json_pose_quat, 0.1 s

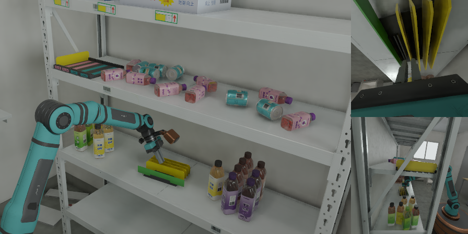R 797 -324 93, -3 -50 -87, 100 -6 0, 10. Base. Camera -661 -961 1043, 85 33 -40, 38 -92 5
{"arm": {"position": [0.797, -0.324, 0.093], "rotation": [0.179, 0.702, 0.663, -0.188], "gripper": 0.010}, "base": [0.000, 0.000, 0.000]}

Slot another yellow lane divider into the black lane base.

{"arm": {"position": [0.802, -0.323, 0.074], "rotation": [0.174, 0.704, 0.662, -0.188], "gripper": 0.013}}
